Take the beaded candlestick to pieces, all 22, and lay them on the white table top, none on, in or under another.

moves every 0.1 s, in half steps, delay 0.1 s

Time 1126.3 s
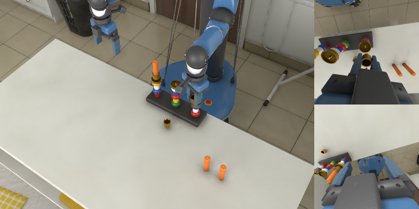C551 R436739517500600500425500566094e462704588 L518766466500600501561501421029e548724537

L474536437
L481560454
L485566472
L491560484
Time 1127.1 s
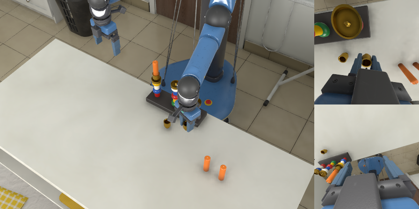C551 R436739517500600500425500566094e462704588 L512790453500600500561500421029e543712525

L498536499
L497522501
L499510502
hold
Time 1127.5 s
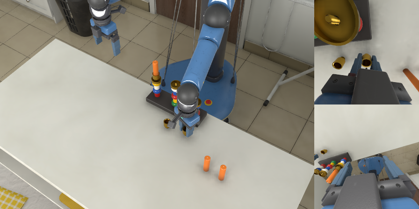C551 R436739516500600500425500566094e462704588 L512796453500600500561500421029e541709522

hold
L500498500
hold
hold
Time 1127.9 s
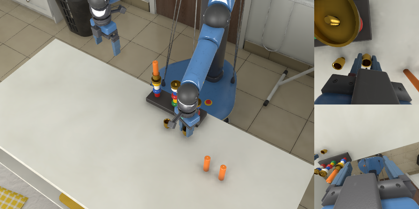C551 R436739517500600500425500566094e462704588 L512796453500600500561500421029e541709522

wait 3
L502500501
L500502500
L500502500
L500500500
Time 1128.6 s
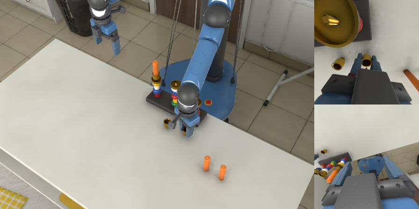C551 R436739517500600500425500566094e462704588 L512796453500600500561500421029e541709522

L500500500
L500502500
hold
L500500500
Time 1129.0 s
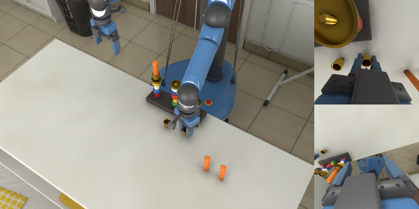C551 R436739517500600500425500566094e462704588 L512797453500600500561500421029e541708521

hold
L499500502
L500502500
L498502499
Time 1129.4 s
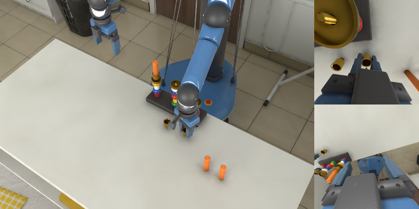C551 R436739517500600500425500566094e462704588 L512797453500600500561500421029e541707521

L497500501
hold
L499500502
L500502500
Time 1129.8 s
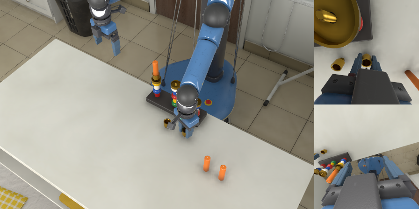C551 R436739517500600500425500566094e462704588 L511798453500600500561500421029e540707521

hold
L500498500
hold
hold
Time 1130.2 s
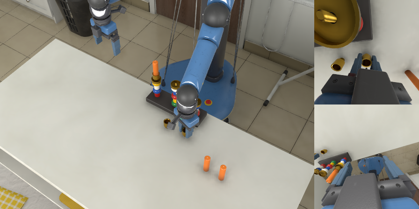C551 R436739517500600500425500566094e462704588 L511798453500600500561500421029e540707521

hold
hold
hold
L499500502500500500521
hold
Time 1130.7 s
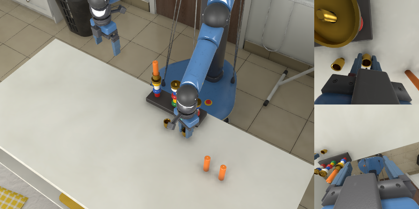C551 R436739517500600500425500566094e462704588 L511798453500600500561500421029e540707521

hold
hold
hold
hold
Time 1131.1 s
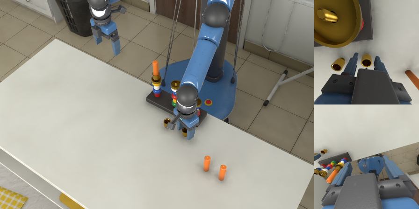C551 R436739517500600500425500566094e462704588 L511798453500600500561500421050e540707521

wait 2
L500490500
L501480498
L499468497
L499456497
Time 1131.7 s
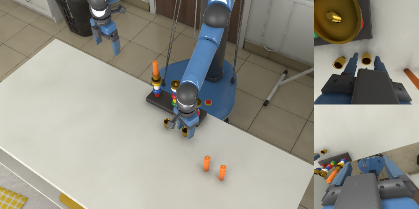C551 R436739517500600500425500566094e462704588 L511793453500600500561500421050e541710523

L503452499
L503454499
L502466501
L501478503
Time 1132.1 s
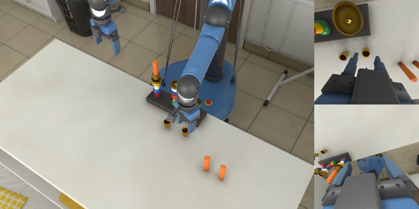C551 R436739517500600500425500566094e462704588 L511784453500600500561500421050e543713526

L501488503
L500496500
hold
hold
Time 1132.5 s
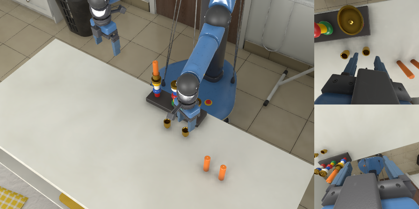C551 R436739517500600500425500566094e462704588 L511783453500600500561500421050e543713526

L502492501500508500500
L504486505500518500500
L508482506500526500500
L511480506500532500500
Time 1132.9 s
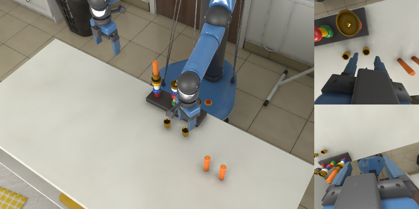C551 R436739517500600500425500566094e462704588 L512780454500600500551500414050e544715527

L511480506500534500500
L511480506500532500500
L510480503500532500500
L510480503500534500500
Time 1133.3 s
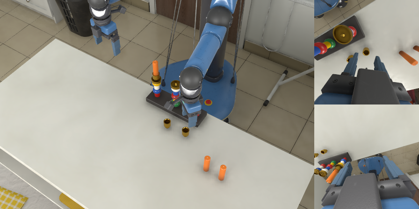C551 R436739517500600500425500566094e462704588 L515776454500600500527500404050e545717529

L509480505501534498500
L509480505501532498500
L509480505502532501500
L511482506502532501500
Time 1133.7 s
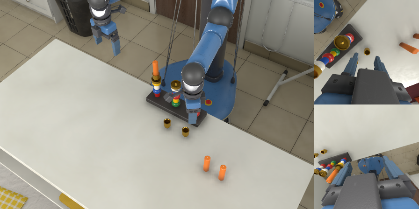C551 R436739517500600500425500566094e462704588 L517771455500600500502500400050e546718529

L510484507500532500500
L510486507498532499500
L510486507497532496500
L509488509496532495500
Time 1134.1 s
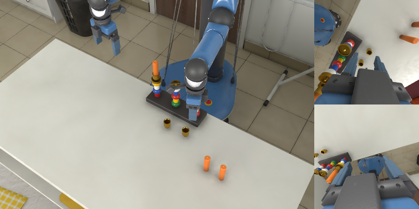C551 R436739517500600500425500566094e462704588 L519767457501600498473499404050e547719531

L509490509496532495500
L510490507497532494500
L509490505495532493500
L508490506494532495500
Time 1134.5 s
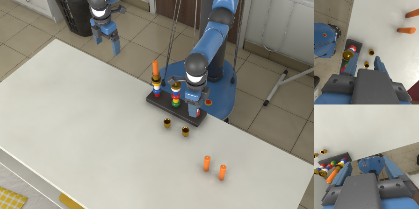C551 R436739517500600500425500566094e462704588 L521766458505600494453497412050e548722534

L509490509496532495500
L509492509495532493500
L509494509495532493500
L508492511494532495500
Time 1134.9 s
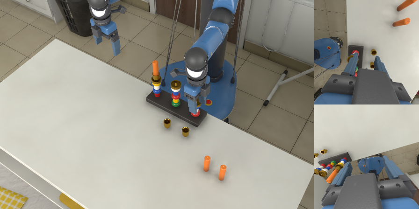C551 R436739517500600500425500566094e462704588 L523764460507599489432497427050e549725538

L508492511494532495500
L508492511496532495500
L508492511497532494500
L509492509495530493500
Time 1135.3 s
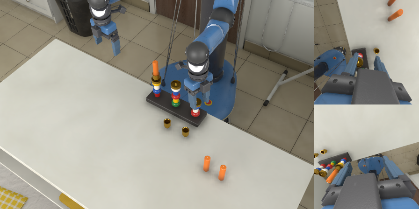C551 R436739517500600500425500566094e462704588 L525762462507598483416497446050e550728543

L506494510494530495500
L503492508494532495500
L503492511494532495500
L505492512494532495505
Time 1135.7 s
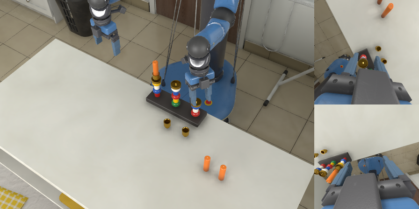C551 R436739517500600500425500566094e462704588 L526761464507597476405499468050e552731547

L504494514490530497500
L504492514486528501504
L502494513483528502500
L501494514482526504500
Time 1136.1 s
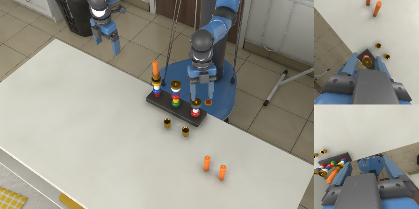C551 R436739517500600500425500566094e462704588 L526759467501594466400497491055e555735555

L500494513482526504500
L500494513482528504504
L499494515482528504500
L499496515481526501505
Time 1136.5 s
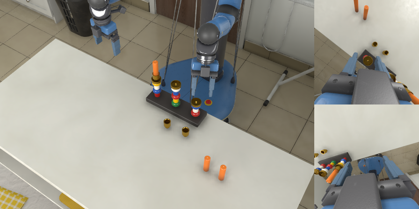C551 R436739517500600500425500566094e462704588 L526758470489588454401494513054e560738565

L500496513481526501500
L497496514482528504500
L498494517482528504500
L499494520482528504504
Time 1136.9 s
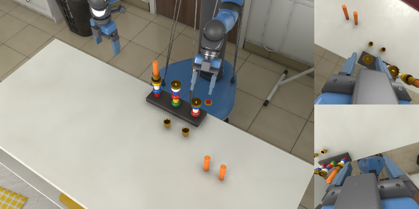C551 R436739517500600500425500566094e462704588 L526757474477581446406496534059e565740575

L499494520482528504500
L498494517482526504500
L497496514485522503500
L496496512488518501500
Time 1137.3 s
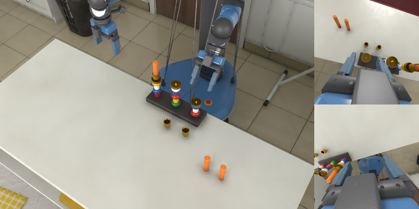C551 R436739517500600500425500566094e462704588 L525756478463572442415499553063e568741584

hold
L499500502499502502504
hold
L500500500500500500500
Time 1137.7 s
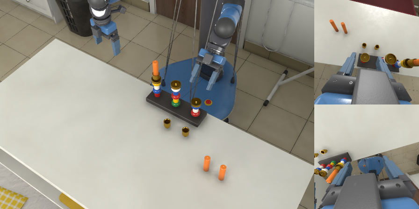C551 R436739517500600500425500566094e462704588 L525755478460571441417500556063e568741585

hold
L500500500500500500504
L502500501500500500497
hold
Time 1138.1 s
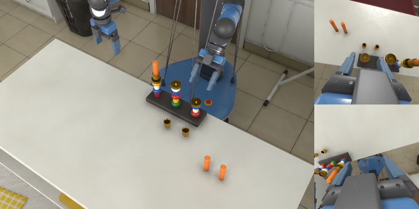C551 R436739517500600500425500566094e462704588 L525755478460571441417500556067e568741585

hold
hold
R500500500 L500500500
R500510500e500510500 L500510500e500510500
R500526500e500526500 L500526500e500526500
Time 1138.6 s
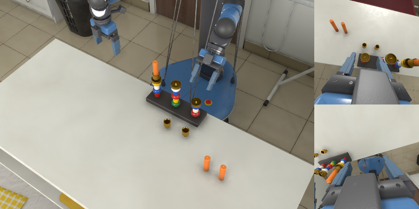C551 R436739516500600500425500566094e462705588 L525756478460570441417500556064e568742585

R500540500e500540500 L499540502e500538500
R500546500e500544500 L500546500e500542500
R500546500e502544501 L500544500e500542500
R500536500e500540500 L500536500e499540497
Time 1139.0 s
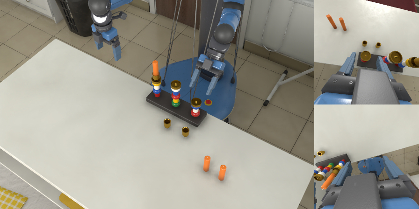C551 R436749517500600500425500566094e462714588 L525765478460571441417500556064e568751586

R502520501e499528497 L500522500e499532497
hold
hold
R499500502
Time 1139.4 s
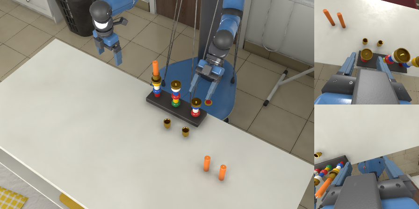C551 R436753516500600500425500566094e462717588 L525769478460570441417500556064e568755585

hold
hold
L497502496
L495506493
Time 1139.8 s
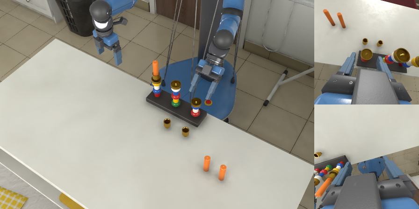C551 R436753517500600500425500566094e462718588 L525769478460571441417500556064e568755585

L490510488
L488514485
L487516482
L489514483
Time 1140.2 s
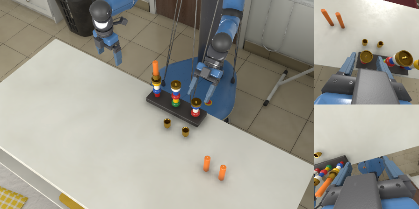C551 R436753517500600500425500566094e462718588 L523772475460571441417500556064e567755582

L491512486
L494508490
hold
hold
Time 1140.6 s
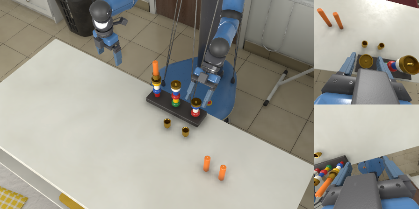C551 R436753517500600500425500566094e462718588 L521774472460571441417500556064e567755580

L500500500
hold
L500500500500500500497
hold
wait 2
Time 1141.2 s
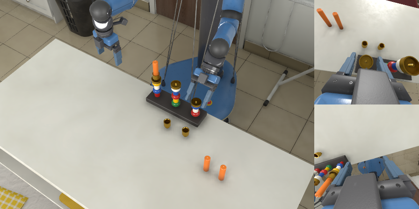C551 R436753517500600500425500566094e462718588 L521775472460571441417500556061e567755580

L500498500500500500497
hold
L500500500500500500497
hold
